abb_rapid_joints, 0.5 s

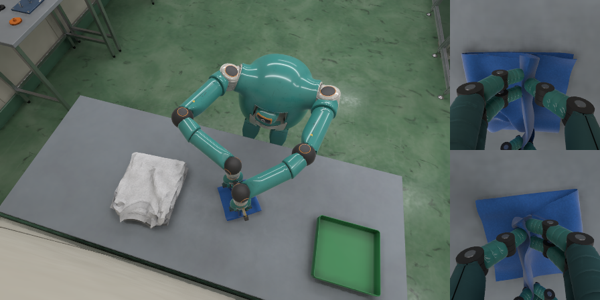R joints 110 51 -82 95 -84 81 127, 514 -81 66, -2 4 -100, -51 86 4, 0, tips 0 -7 143, 12 8 145, -12 10 145. L joints 116 19 -84 43 -82 88 -11, 610 -18 64, -3 5 -100, 51 -86 -6, 0, tips 0 8 143, 12 -9 146, -12 -9 145. Torso joints 408. Base. Camera 930 -6 1218, -45 -13 -88, -29 96 1
T_ROB_R: MoveAbsJ [110.2,50.8,-81.8,95.1,-83.8,80.8,127.1], vmax, fine, tool0;
T_ROB_R: g_MoveTo 0.0;
T_ROB_R: Set_thumb [0.0,-6.8,142.9];
T_ROB_R: Set_index [11.5,8.4,145.0];
T_ROB_R: Set_middle [-11.5,9.8,145.2];
T_ROB_L: MoveAbsJ [116.1,18.6,-84.4,42.5,-81.9,88.0,-11.5], vmax, fine, tool0;
T_ROB_L: g_MoveTo 0.0;
T_ROB_L: Set_thumb [0.0,8.0,143.5];
T_ROB_L: Set_index [11.5,-8.6,145.6];
T_ROB_L: Set_middle [-11.5,-8.5,145.2];
Set_torso [407.7];
Set_base [0.0,0.0,0.0];

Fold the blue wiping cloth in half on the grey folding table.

T_ROB_R: MoveAbsJ [115.4,48.0,-81.3,96.9,-81.4,84.6,136.6], vmax, fine, tool0;
T_ROB_R: g_MoveTo 0.3;
T_ROB_R: Set_thumb [0.0,0.3,139.6];
T_ROB_R: Set_index [11.5,2.8,142.9];
T_ROB_R: Set_middle [-11.5,2.3,142.3];
T_ROB_L: MoveAbsJ [117.6,29.2,-82.7,58.8,-80.7,88.9,-5.2], vmax, fine, tool0;
T_ROB_L: Set_thumb [0.0,-0.8,139.5];
T_ROB_L: Set_index [11.5,-2.3,142.1];
T_ROB_L: Set_middle [-11.5,-2.2,142.5];
Set_torso [409.9];
